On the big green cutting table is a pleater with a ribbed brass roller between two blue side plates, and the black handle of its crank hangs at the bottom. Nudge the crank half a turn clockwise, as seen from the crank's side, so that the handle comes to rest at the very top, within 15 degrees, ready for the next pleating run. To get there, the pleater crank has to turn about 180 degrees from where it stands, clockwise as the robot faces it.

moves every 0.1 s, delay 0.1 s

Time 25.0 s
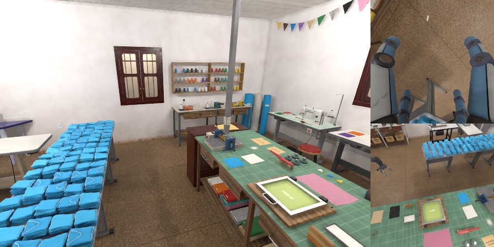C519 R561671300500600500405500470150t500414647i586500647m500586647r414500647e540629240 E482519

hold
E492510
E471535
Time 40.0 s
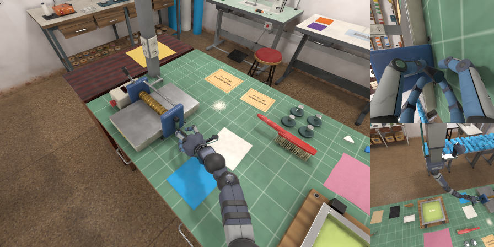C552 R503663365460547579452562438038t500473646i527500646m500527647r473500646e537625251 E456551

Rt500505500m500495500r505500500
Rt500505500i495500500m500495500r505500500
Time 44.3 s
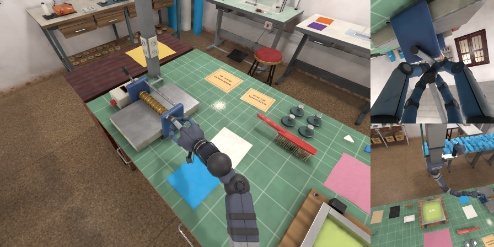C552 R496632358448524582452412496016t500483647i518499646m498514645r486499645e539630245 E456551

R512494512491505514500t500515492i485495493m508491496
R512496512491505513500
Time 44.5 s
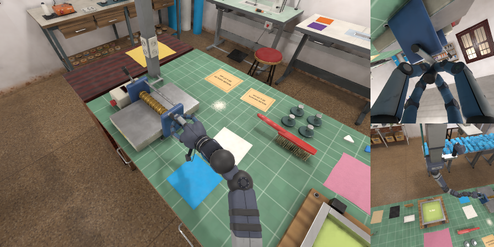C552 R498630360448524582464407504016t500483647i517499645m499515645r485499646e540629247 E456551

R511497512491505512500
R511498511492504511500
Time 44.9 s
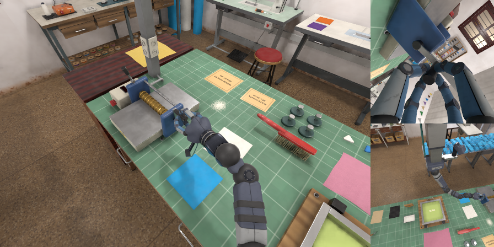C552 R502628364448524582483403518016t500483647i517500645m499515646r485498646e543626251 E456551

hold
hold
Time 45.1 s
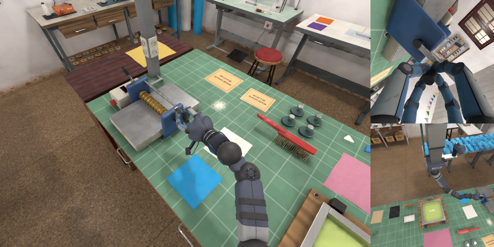C552 R504628365448524582490403522016t500483647i516500645m499515646r484498647e543625252 E456551

hold
R502501502t500510495i491497497m503492497r507503497
Rt500503499i497498499m502498499r502501499
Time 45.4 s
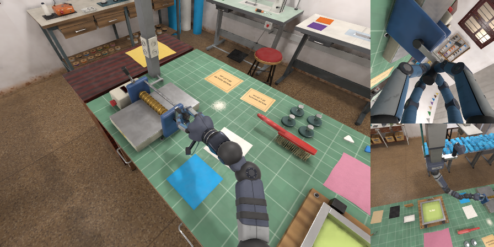C552 R504628365448524582490403522016t500483647i516500645m499515646r484498647e543625252 E456551

R503501501t500499500i500499500m500501500r499500500
Ri501499500
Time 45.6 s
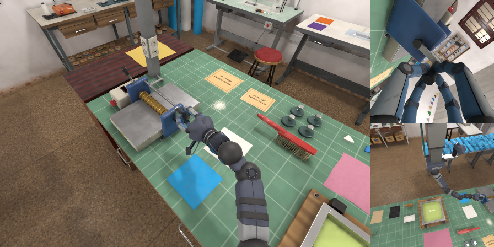C552 R504628365448524582490403522017t500483647i517501645m499516646r484498647e543625252 E456551

R503502499t500500499m500501500r499500500
R504502497t500500499i500499499
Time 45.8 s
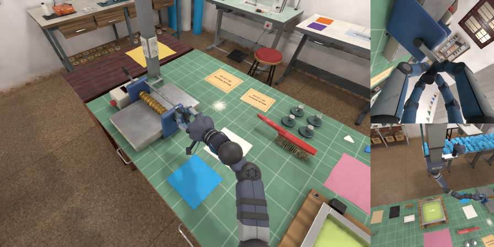C552 R504628365448524582490403522020t500481647i518501646m499517646r483498647e543625252 E456551

R508502492t500497499i502499499m500503499r497500499
R513501486t500493500i507499500m501508500r492501500
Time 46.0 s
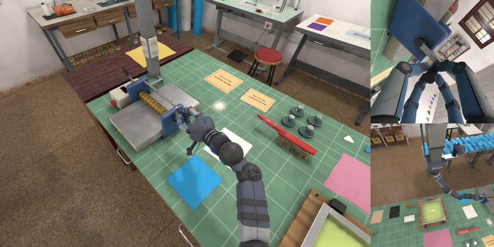C552 R505628365448524582490403522020t500481647i519501646m499517647r483498647e544625251 E456551

R520501479t500490500i513500500m501512500r489501500
R524500475t500490500i515500501m501513500r488501500
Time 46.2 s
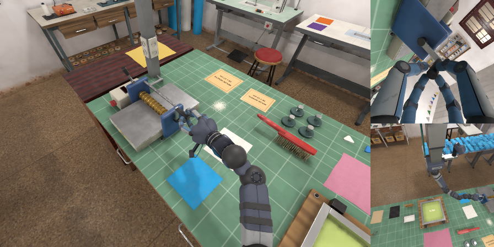C552 R508629362449524582489403522026t500478647i522500645m499520646r480498646e545627249 E456551

R526500472t500490500i513500501m500512500r488501500
R525500473t500490500i511500501m500511500r488501500
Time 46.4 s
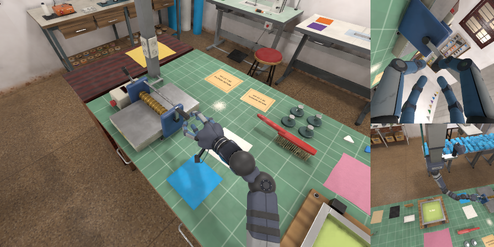C552 R513629356449524582489403522041t500471647i531500646m500528646r473499646e548630245 E456551

R521501478t500489500i511500500m500511500r488501500
R515501484t500489500i511500500m500511500r488500500
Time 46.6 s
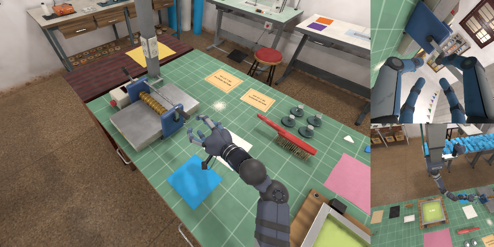C552 R519629350449524582489403522054t500465647i537500646m500535646r466500647e550632241 E456551

R508500492i507500500r492500500
R502500498i503500500
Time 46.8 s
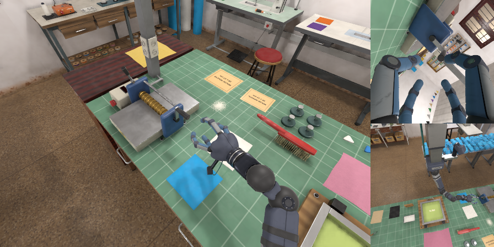C552 R522629347449524582489403522064t500459647i542500646m500539646r460500647e552633238 E456551

Ri499500500
Ri499500500
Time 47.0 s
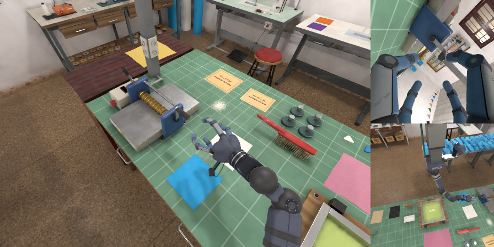C552 R523629346449524582489403522075t500454647i547500646m500545646r455500647e553633238 E456551

hold
hold
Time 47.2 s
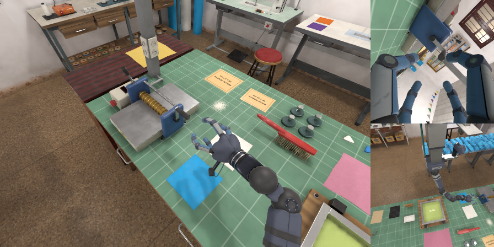C552 R523629346449524582489403522075t500454647i547500646m500545646r455500646e553633238 E456551

hold
hold
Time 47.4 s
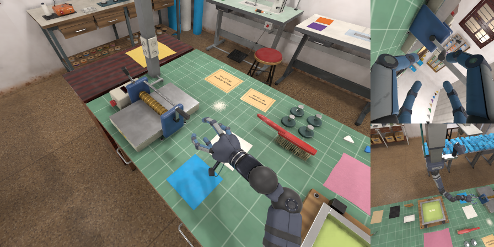C552 R523629346448524582489403522075t500454647i546500646m500545646r455500646e553633238 E456551

hold
hold
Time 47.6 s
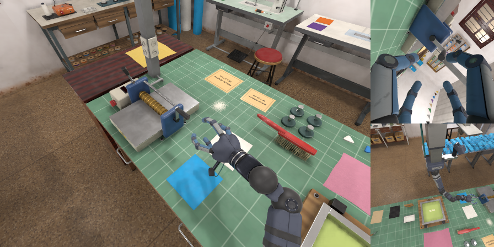C552 R523629346448524582489403522075t500454647i546500646m500545646r455500646e553633238 E456551

hold
hold
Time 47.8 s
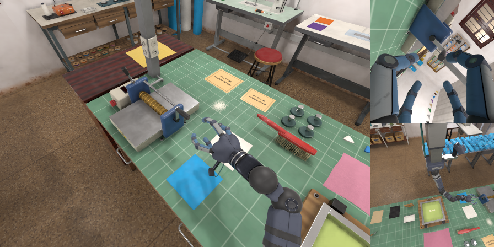C552 R523629346448524582489403522075t500454647i546500646m500545646r455500646e553633238 E456551

done
